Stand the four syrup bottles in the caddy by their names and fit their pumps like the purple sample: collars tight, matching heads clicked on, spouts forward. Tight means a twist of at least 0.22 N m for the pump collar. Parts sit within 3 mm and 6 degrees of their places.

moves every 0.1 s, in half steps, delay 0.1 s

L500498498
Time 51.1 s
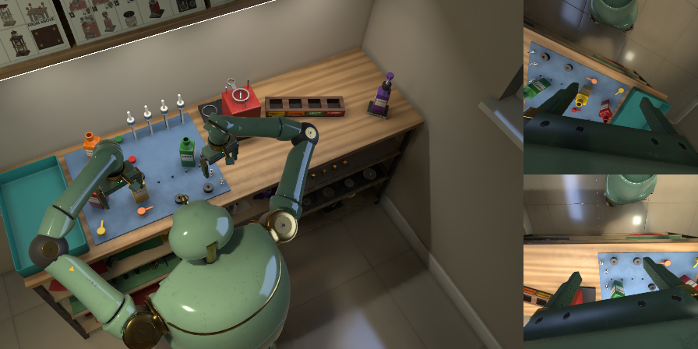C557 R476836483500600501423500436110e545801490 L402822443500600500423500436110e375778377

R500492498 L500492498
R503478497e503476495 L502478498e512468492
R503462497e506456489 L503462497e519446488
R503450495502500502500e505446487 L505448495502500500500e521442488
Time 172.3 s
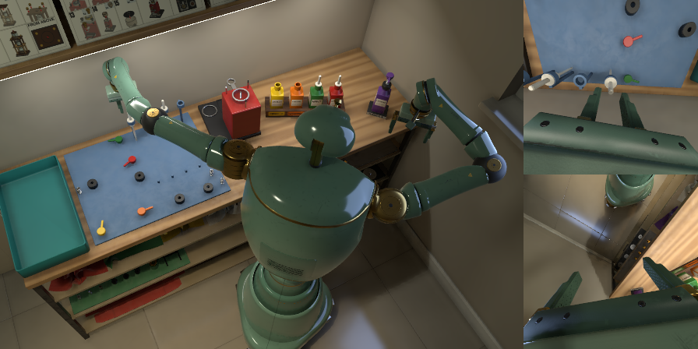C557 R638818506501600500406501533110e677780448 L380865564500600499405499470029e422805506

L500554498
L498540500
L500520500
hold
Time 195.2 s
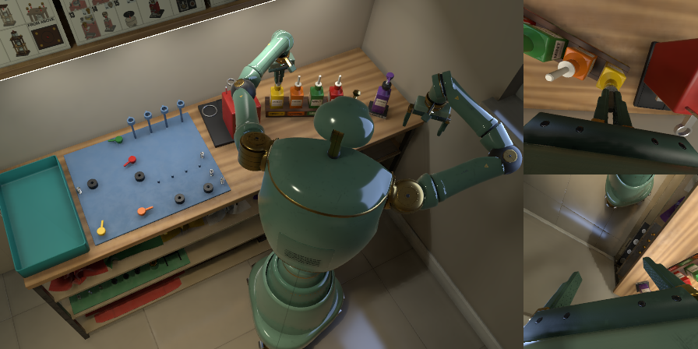C557 R652818514501600500406501533110e691780456 L530867615499600500405499470009e494818552

hold
hold
L500498498500500500521
hold
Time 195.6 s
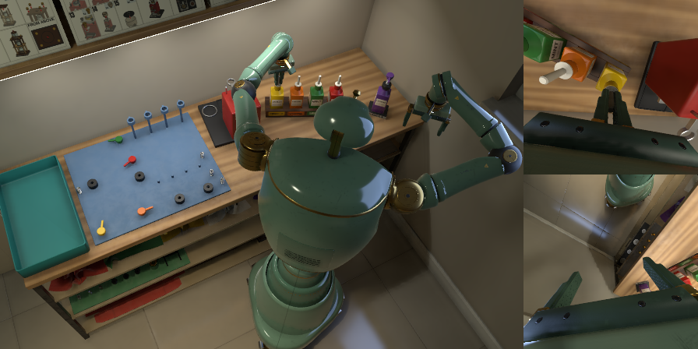C557 R652818514501600500406501533110e691780456 L530868615499600500405499470027e495818552

L498498500
hold
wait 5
L498500498
hold
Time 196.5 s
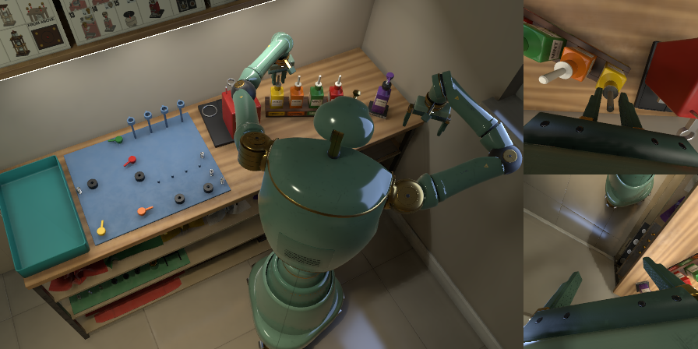C557 R652818514501600500406501533110e691780456 L530868615499600500404499470030e494818552

hold
hold
L500478500
L500454500
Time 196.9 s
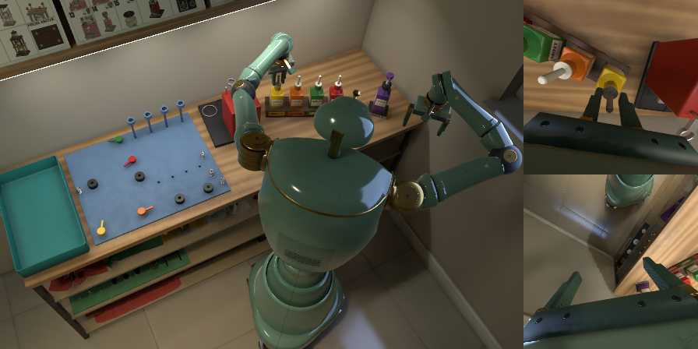C557 R652818514501600500406501533110e691780456 L530865615499600500405499470030e494817553

L500434498
L497418495500498500504
L484400488500496500500
L468394477500494500505
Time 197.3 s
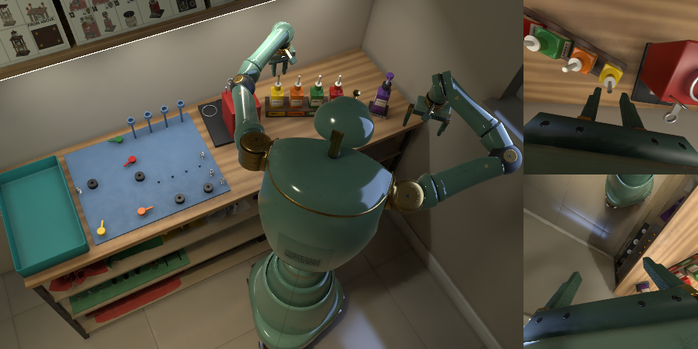C557 R652818514501600500406501533110e691780456 L529848614500600500405500469034e492809553

L441414459500492500500
L416440443498492500505
L402470434498492500500
L396492430498490500505
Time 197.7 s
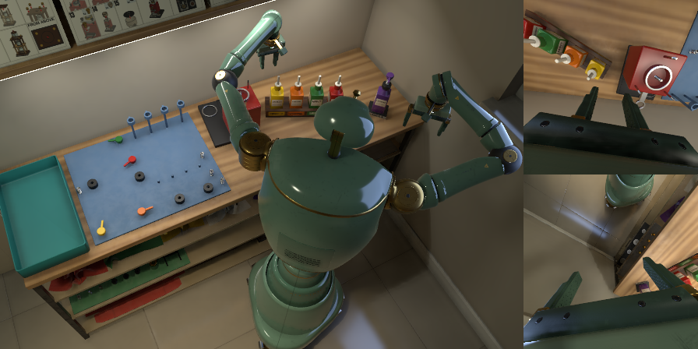C557 R652818514501600500406501533110e691780456 L510834601500600502407500462049e471802547

L397502428498490502500
L397506426496490501506
L397508426496490499500
L397512426498490500505
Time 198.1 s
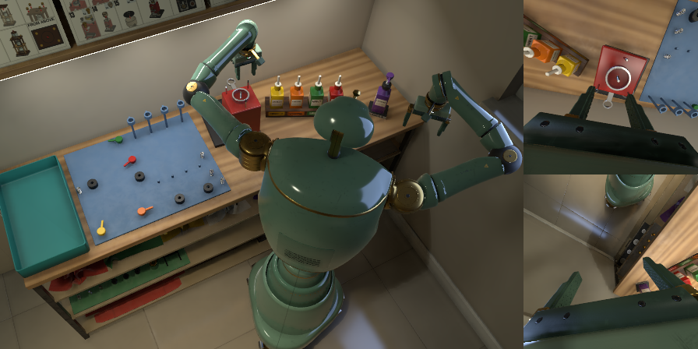C557 R652818514501600500406501533110e691780456 L487836585500600501411500455060e449802531

L397518428498490500500
L399522429496490499500
L401528429498488502500
L400532431498488502500
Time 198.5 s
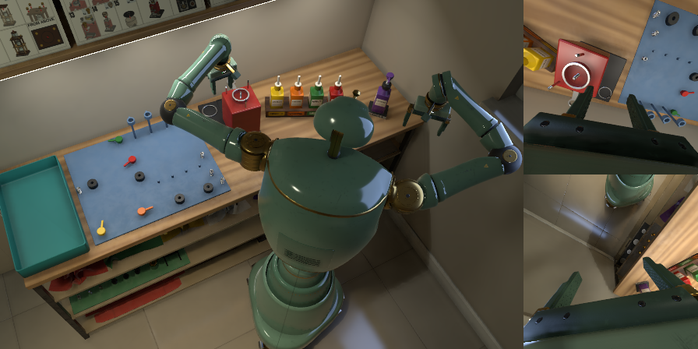C557 R652818514501600500406501533110e691780456 L465841569499600501415500448060e434802509

L402538432498490500500
L404544434498490500500
L406548434500488500500
L409552437500488500500
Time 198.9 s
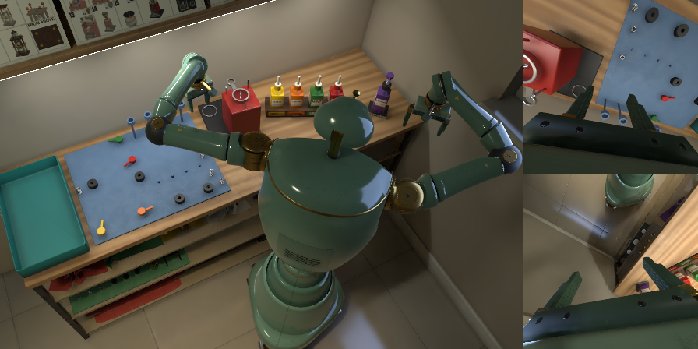C557 R652818514501600500406501533110e691780456 L444852555500600500419500441060e427799487

L411558438500490502500e494506423
L411564438500490502500e498512432
L415566440500490500500e501516439
L414566442500490500500e503520449
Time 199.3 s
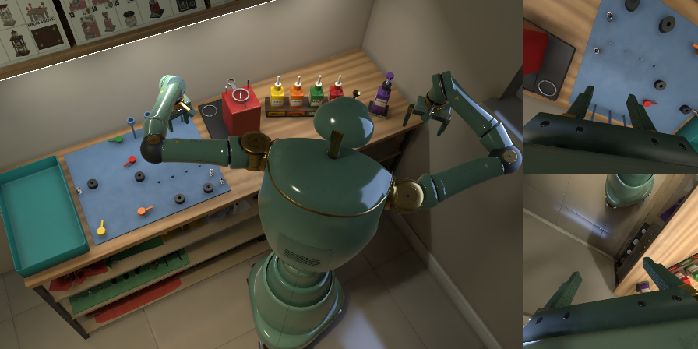C557 R652818514501600500406501533110e691780456 L424866541500600500424500435060e427801471

L417566441500490500500e504522454
L417568441500490502500e504524462
L415568440500490502500e507528469
L414568442500492500500e507534475
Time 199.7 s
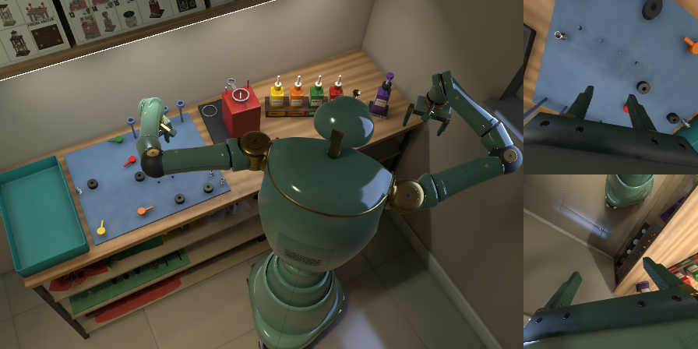C557 R652818514501600500406501533110e691780456 L408880529500600499429500430060e428807463

L420562446500494502500
L427558449502494502500
L441546459502494502500
L459530473
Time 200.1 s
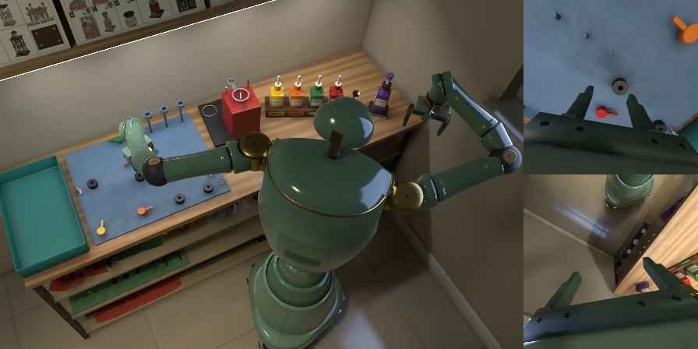C557 R652818514501600500406501533110e691780456 L391894517500600500432500427060e428813461

L480514489
hold
hold
L500498500
